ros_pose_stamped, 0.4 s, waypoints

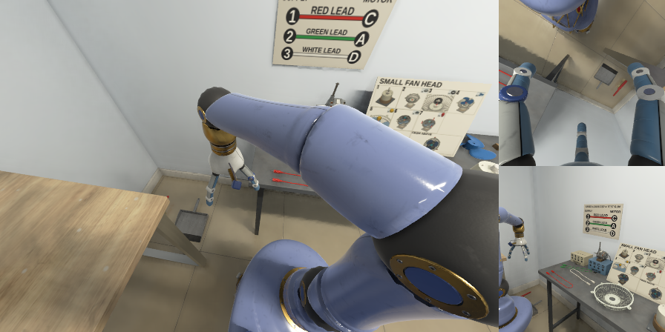R 290 270 934, 0 0 -100, 0 100 0, 142, tips 0 -82 147, 71 41 147, -71 41 147. Base. Camera 16 164 1356, 64 11 -76, 17 -99 0
pose: {position: {x: 0.2897, y: 0.2703, z: 0.9340}, orientation: {x: 0.000, y: 1.000, z: 0.000, w: 0.000}}
gripper: {position: 0.1421}
thumb: {thumb_x: 0.0000, thumb_y: -0.0818, thumb_z: 0.1467}
index: {index_x: 0.0707, index_y: 0.0407, index_z: 0.1467}
middle: {middle_x: -0.0707, middle_y: 0.0407, middle_z: 0.1467}
base: {forward: 0.0000, left: 0.0000, turn_left: 0.000}

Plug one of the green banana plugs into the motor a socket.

pose: {position: {x: 0.3005, y: 0.2646, z: 0.9285}, orientation: {x: 0.000, y: 1.000, z: 0.000, w: 0.000}}
base: {forward: 0.0001, left: 0.0002, turn_left: 0.002}
